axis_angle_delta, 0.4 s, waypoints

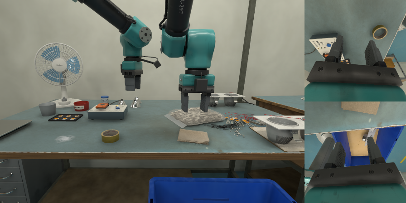R 704 -141 144, -1 0 -100, 60 -80 0, 52. L 737 132 183, -1 0 -100, -96 -28 1, 52. Camera 223 -285 277, 82 52 -23, 53 -85 1

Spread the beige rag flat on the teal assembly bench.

right position: 1.7 1.7 -3.4; rotation: -0.01 -0.07 1.00 8.9; gripper: 4.3
left position: 2.5 -3.3 -2.3; rotation: -0.01 -0.03 -1.00 17.9; gripper: 4.3
